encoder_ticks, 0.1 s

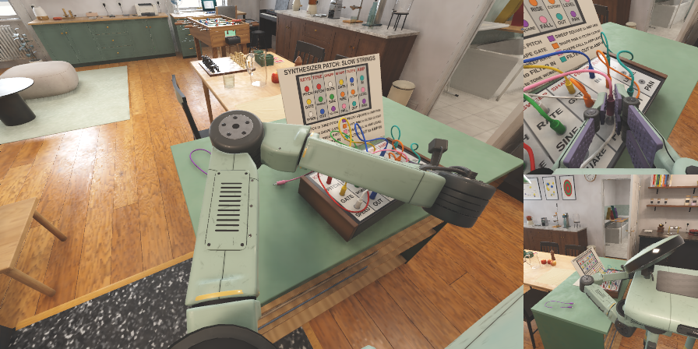R joints 18 104 87 122 138 90 -96, 445 -559 101, 60 -64 -48, -73 -69 0, 10. Torso joints 585. Base. Head -26 43. Camera 231 -36 470, 66 -32 -68, -44 -90 0
2253,3231,3041,3432,3620,3072,957,10,585,0,0,2048,1754,2535

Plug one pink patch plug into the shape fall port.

2254,3226,3050,3434,3628,3071,952,0,585,0,0,2048,1754,2535
